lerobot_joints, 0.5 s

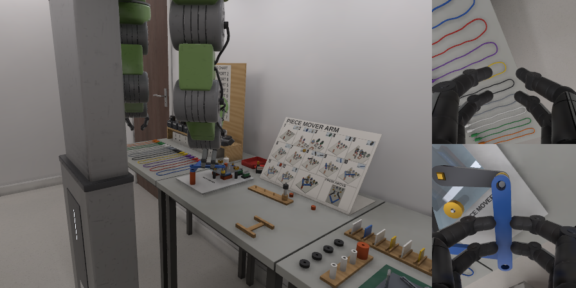R joints -47 -1 41 63 139 131 -49, 359 141 81, -9 7 -99, -64 -77 0, 15, tips 19 -16 130, 18 15 130, -18 16 130, -18 -16 131. L joints 66 -20 72 66 107 163 16, 236 550 194, 0 0 -100, -91 42 0, 30, tips 18 23 147, 18 -23 147, -18 -23 146, -18 23 147. Torso joints 764. Base. Camera -314 -778 480, 59 76 -25, 79 -61 2
{"right_j1.pos": -46.9, "right_j2.pos": -1.0, "right_j3.pos": 41.1, "right_j4.pos": 63.3, "right_j5.pos": 139.2, "right_j6.pos": 130.6, "right_j7.pos": -48.9, "right_grip.pos": 12, "right_thumb_x.pos": 19.0, "right_thumb_y.pos": -16.1, "right_thumb_z.pos": 129.8, "right_index_x.pos": 18.4, "right_index_y.pos": 14.6, "right_index_z.pos": 129.7, "right_middle_x.pos": -18.4, "right_middle_y.pos": 15.7, "right_middle_z.pos": 130.0, "right_ring_x.pos": -18.4, "right_ring_y.pos": -15.8, "right_ring_z.pos": 130.6, "left_j1.pos": 66.2, "left_j2.pos": -20.1, "left_j3.pos": 71.9, "left_j4.pos": 66.0, "left_j5.pos": 106.9, "left_j6.pos": 162.6, "left_j7.pos": 15.7, "left_grip.pos": 24, "left_thumb_x.pos": 18.3, "left_thumb_y.pos": 22.6, "left_thumb_z.pos": 146.5, "left_index_x.pos": 18.4, "left_index_y.pos": -23.1, "left_index_z.pos": 146.6, "left_middle_x.pos": -18.4, "left_middle_y.pos": -22.8, "left_middle_z.pos": 146.3, "left_ring_x.pos": -18.4, "left_ring_y.pos": 23.0, "left_ring_z.pos": 146.8, "t1.pos": 763.6, "forward.pos": 0.0, "left.pos": 0.0, "turn_left.pos": 0.0}

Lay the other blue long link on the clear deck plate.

{"right_j1.pos": -46.8, "right_j2.pos": -0.6, "right_j3.pos": 39.0, "right_j4.pos": 63.2, "right_j5.pos": 141.1, "right_j6.pos": 127.5, "right_j7.pos": -47.2, "right_grip.pos": 0, "right_thumb_x.pos": 19.0, "right_thumb_y.pos": -12.1, "right_thumb_z.pos": 128.8, "right_index_x.pos": 17.4, "right_index_y.pos": 5.5, "right_index_z.pos": 125.7, "right_middle_x.pos": -19.4, "right_middle_y.pos": 5.5, "right_middle_z.pos": 125.5, "right_ring_x.pos": -19.4, "right_ring_y.pos": -3.8, "right_ring_z.pos": 123.6, "left_j1.pos": 66.2, "left_j2.pos": -20.1, "left_j3.pos": 71.9, "left_j4.pos": 66.0, "left_j5.pos": 106.9, "left_j6.pos": 162.6, "left_j7.pos": 15.7, "left_grip.pos": 23, "left_thumb_x.pos": 18.3, "left_thumb_y.pos": 22.6, "left_thumb_z.pos": 146.5, "left_index_x.pos": 18.4, "left_index_y.pos": -23.2, "left_index_z.pos": 146.5, "left_middle_x.pos": -18.4, "left_middle_y.pos": -22.9, "left_middle_z.pos": 146.3, "left_ring_x.pos": -18.4, "left_ring_y.pos": 23.1, "left_ring_z.pos": 146.8, "t1.pos": 763.7, "forward.pos": 0.1, "left.pos": 0.1, "turn_left.pos": 0.0}
